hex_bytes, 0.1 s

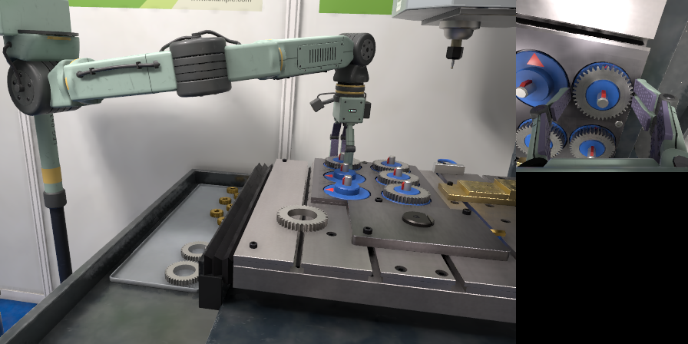R 208 236 888, 1 100 1, 0 -1 100, 89. Base. Camera 1111, 1 29 96, 100 -4 0

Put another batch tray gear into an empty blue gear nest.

81B7FE774800800800324800800800
